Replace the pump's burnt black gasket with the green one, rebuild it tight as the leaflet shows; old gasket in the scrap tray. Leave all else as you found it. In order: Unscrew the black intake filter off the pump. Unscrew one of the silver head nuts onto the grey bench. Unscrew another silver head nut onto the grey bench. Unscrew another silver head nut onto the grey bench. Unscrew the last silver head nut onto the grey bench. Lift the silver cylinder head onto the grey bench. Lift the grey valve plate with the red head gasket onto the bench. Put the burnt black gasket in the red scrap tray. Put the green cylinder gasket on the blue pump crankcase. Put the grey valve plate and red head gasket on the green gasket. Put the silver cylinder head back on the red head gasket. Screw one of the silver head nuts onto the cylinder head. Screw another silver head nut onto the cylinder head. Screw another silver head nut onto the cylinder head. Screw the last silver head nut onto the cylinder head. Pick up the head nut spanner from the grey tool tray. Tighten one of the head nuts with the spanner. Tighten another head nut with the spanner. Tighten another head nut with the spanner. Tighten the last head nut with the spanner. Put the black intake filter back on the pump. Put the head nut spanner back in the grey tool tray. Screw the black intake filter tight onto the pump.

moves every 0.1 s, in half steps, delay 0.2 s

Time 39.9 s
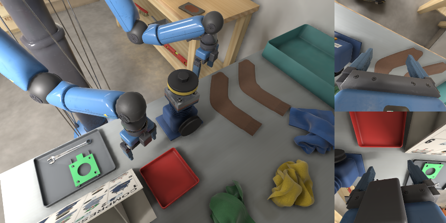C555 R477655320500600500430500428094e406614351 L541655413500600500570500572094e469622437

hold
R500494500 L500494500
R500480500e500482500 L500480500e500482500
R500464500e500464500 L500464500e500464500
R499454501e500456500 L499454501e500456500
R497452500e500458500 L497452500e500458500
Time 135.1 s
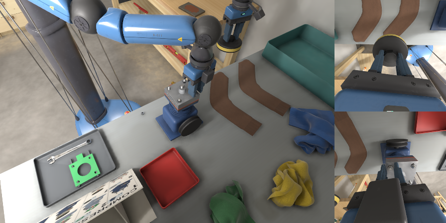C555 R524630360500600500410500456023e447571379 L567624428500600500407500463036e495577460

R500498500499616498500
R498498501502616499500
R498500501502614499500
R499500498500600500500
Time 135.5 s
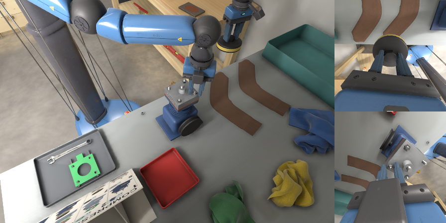C555 R524630360500600500409500542023e447571379 L567624428500600500407500463036e495577460

R500498500500578500477
R500498500500544500500
hold
R498500501500502500500
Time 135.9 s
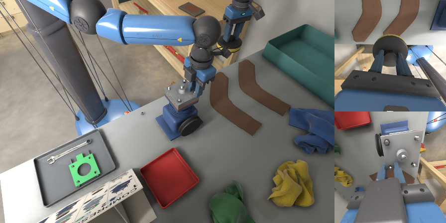C555 R524631360500600500448500585023e447571379 L567624428500600500407500463036e495577460

hold
hold
R498498501500492500500
R498498501500452500500
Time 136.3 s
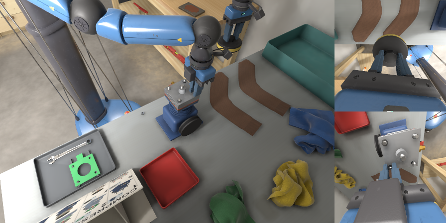C555 R524631360500600500449500586012e447571379 L567624428500600500407500463036e495577460

R498498501500408500500
R498498501500390500500
R498498501500388500500
R498498501500388500500
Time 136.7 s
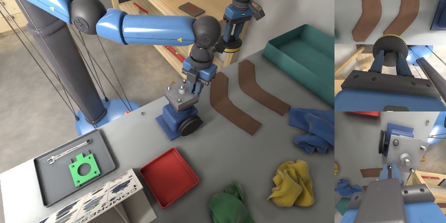C555 R524631360500600500410500543012e447571379 L567624428500600500407500463036e495577460

R498498501500386500500
R498498501500386500500
R498498501500388500500
R498498501500388500500
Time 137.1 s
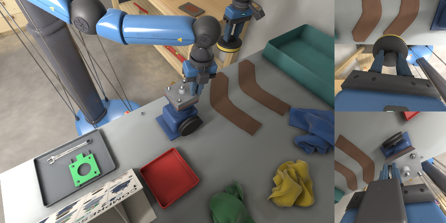C555 R525630360500600500409500459012e447571379 L567624428500600500407500463036e495577460

R498498501500386500500
R498498501500386500500
R498498501500388500500
R498498501500388500500
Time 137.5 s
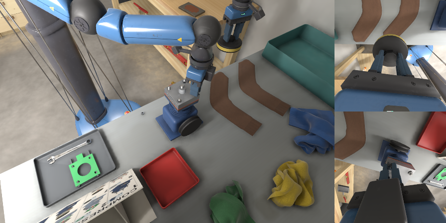C555 R525630360500600500473500404012e447571379 L567624428500600500407500463036e495577460

R498498501500386500500
R498498501500386500500
R498498501500388500500
R498498501500388500500
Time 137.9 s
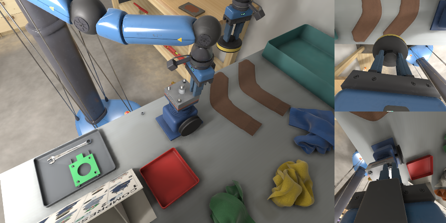C555 R525630360500600500557500418012e447571379 L567624428500600500407500463036e495577460

R498498501500386500500
R498498501500386500500
R498498501499388498500
R498498501499388498500
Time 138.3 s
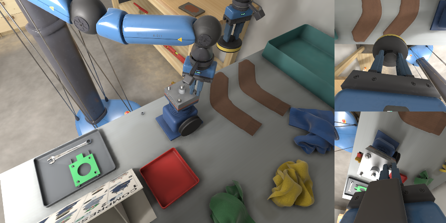C555 R525630360500600500600500490012e447571379 L567624428500600500407500463036e495577460

R498498501500386500500
R498498501500386500500
R500498500500396500500
R500498500500436500500
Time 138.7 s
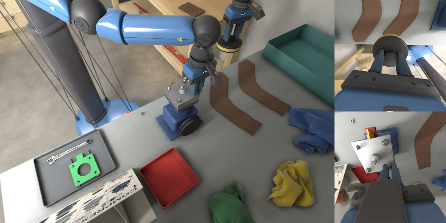C555 R524630360500600500571500570012e447571379 L567624428500600500407500463036e495577460

R500498500500478500500
hold
hold
R498498501500500500511
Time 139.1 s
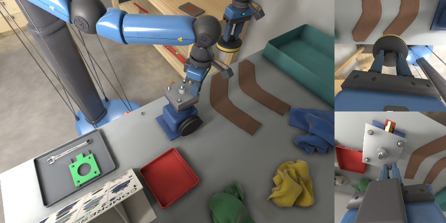C555 R524630360500600500549500587012e447571379 L567624428500600500407500463036e495577460

hold
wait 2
R498500501500508500500
R499500498500550500500
R499500498500594500500
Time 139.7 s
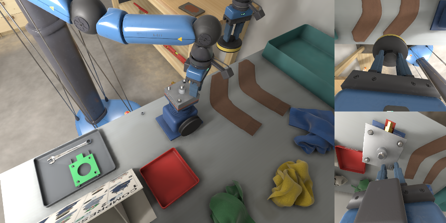C555 R524630360500600500549500587023e447571379 L567624429500600500407500463036e495577460

R500500500500614500500
R498500501500616500500
R498498501500616500500
R498498501500616500500
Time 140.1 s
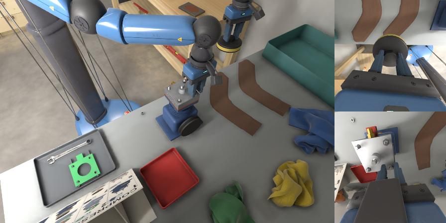C555 R525630360500600500594500534023e447571379 L567624428500600500407500463036e495577460

R500498500500616500500
R500500500500616500500
R500498500500616500500
R498498501500616500500
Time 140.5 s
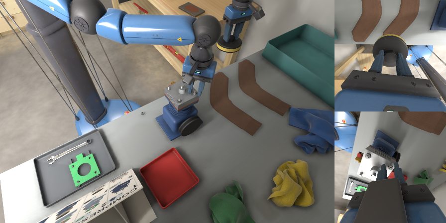C555 R524630360500600500585500448023e447571379 L567624429500600500407500463036e495577460

R498500501500618500500
R498500501500618500500
R500498500500616500500
R500498500500616500500
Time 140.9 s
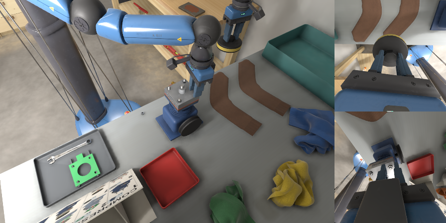C555 R524630360500600500512500401023e447571379 L567624428500600500407500463036e495577460

R500498500500616500500
R498500501500616500500
R497500499500616500500
R497500499502610499500
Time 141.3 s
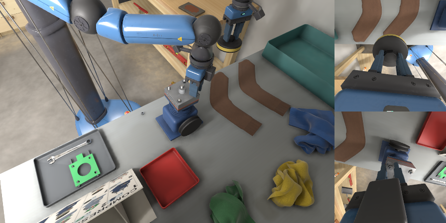C555 R525630360500600500430500428023e447571379 L567624428500600500407500463036e495577460

R500498500502584499500
R500498500500552500477
R500498500500524500500
hold
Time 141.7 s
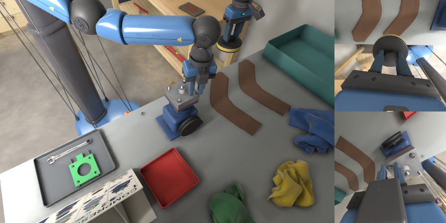C555 R525630360500600500400500492023e447571379 L567624428500600500407500463036e495577460

hold
hold
hold
R498500501500492500500
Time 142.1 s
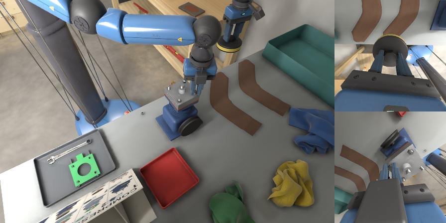C555 R525630360500600500400500499012e447571379 L567624428500600500407500463036e495577460

R498500501500454500500
R498500501500414500500
R498500501500398500500
R498498501500394500500
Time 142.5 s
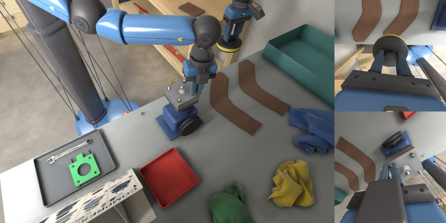C555 R525630360500600500406500465012e447571379 L567624428500600500407500463036e495577460

R498498501500394500500
R498498501500394500500
R498498501500392500500
R498498501500392500500
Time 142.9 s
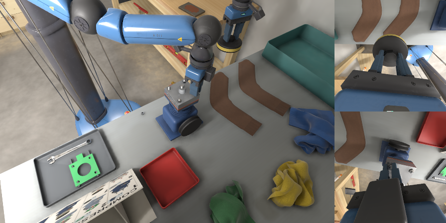C555 R525630360500600500462500408012e447571379 L567624428500600500407500463036e495577460

R498498501500394500500
R498498501500394500500
R498498501500394500500
R498498501500394500500
